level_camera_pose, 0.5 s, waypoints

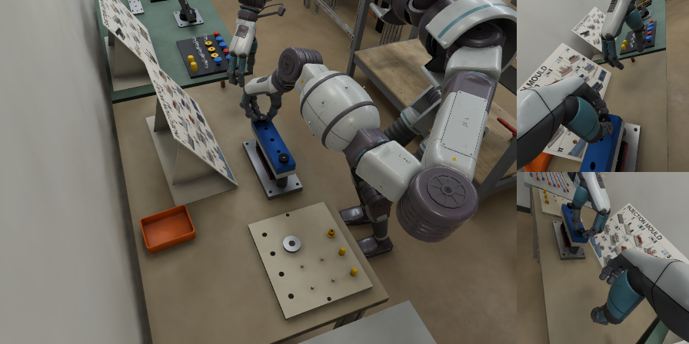R -47 745 1072, -1 100 0, -43 -1 -90, 67, tips 21 14 153, 33 102 155, 9 102 154. L 12 743 855, 0 100 -2, 87 -1 -49, 18, tips 29 -40 153, 33 -79 154, 9 -76 153. Base. Camera 885, 0 76 65, 100 0 0
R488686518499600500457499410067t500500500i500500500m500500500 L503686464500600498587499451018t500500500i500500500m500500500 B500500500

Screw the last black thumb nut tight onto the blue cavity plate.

Ri500499500 L503685464499600500526500403000t492469487i498519494m500513494
